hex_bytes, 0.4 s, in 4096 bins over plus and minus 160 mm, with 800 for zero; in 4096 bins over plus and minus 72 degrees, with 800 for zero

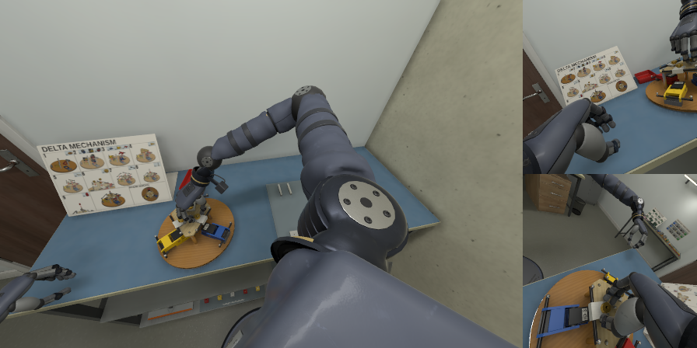R -225 534 321, 1 100 1, -80 1 -61, 21, tips 14 29 124, 24 64 125, 6 65 125, -10 40 66, -21 39 59. L -545 561 120, 27 88 38, 19 34 -92, 20, tips 15 -30 124, 21 -64 126, 4 -64 125, -12 -65 122, -27 -67 110. Base. Head -55 46. Camera 661, 0 72 70, 100 0 0

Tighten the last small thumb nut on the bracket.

80A8037FF7FF7FF38BC78800800800800800800800800800800800800800800800800800800800800800CC3800800800800800800800800800800800800800800800800800800800800
